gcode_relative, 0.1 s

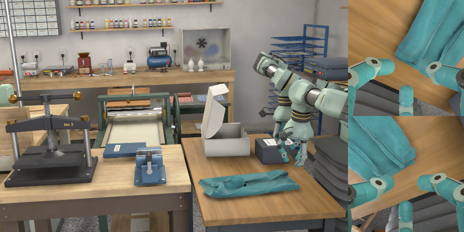R 355 -53 122, 3 14 -99, -88 -47 -9, 31, tips 0 -24 147, 21 12 147, -21 11 147. L 375 86 121, 3 -13 -99, 92 -38 8, 32, tips 0 24 147, 21 -12 147, -21 -12 146. Base. Camera 848 1256 622, -6 -96 -27, -100 7 -3

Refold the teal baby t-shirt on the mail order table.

T1 G91 G1 X0.5 Y2.2 Z-10.4 A-0.3 B0.1 C0.5 S31.6
T2 G91 G1 X-3.0 Y-4.5 Z-10.7 A0.4 B0.1 C-1.2 S32.5
